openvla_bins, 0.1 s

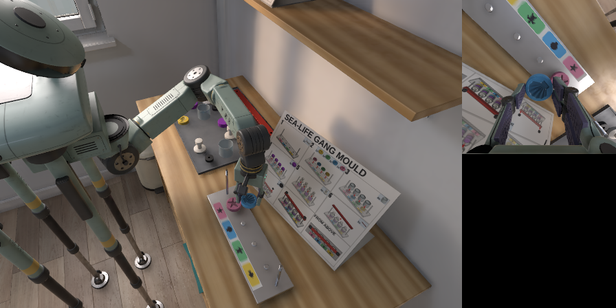R 57 136 905, 1 69 72, -93 -25 25, 49. Base. Camera 853, -1 -70 -72

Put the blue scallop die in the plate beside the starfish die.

124 143 130 128 125 124 92 128 128 128
